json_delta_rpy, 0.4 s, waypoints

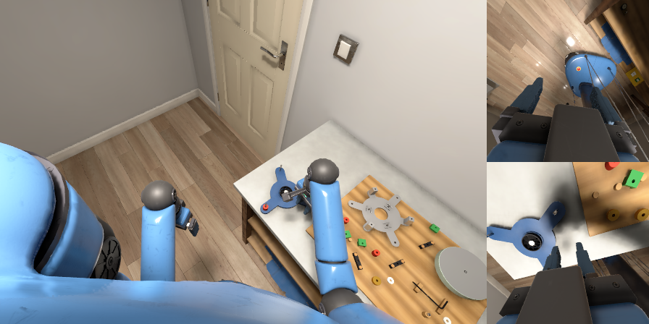R 463 -78 92, 1 1 -100, -67 -74 -1, 32. L 264 286 110, 0 0 -100, 0 -100 0, 94. Base. Camera 97 21 836, 53 17 -83, 31 -95 0

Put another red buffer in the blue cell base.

{"right": {"position": {"x": 21.2, "y": -151.5, "z": -34.0}, "rotation": {"roll": -0.2, "pitch": 0.2, "yaw": 8.6}}, "left": {"position": {"x": 0.1, "y": 0.5, "z": -0.2}}, "base": {"forward": 0.1, "left": 0.2, "turn_left": 0.0}}
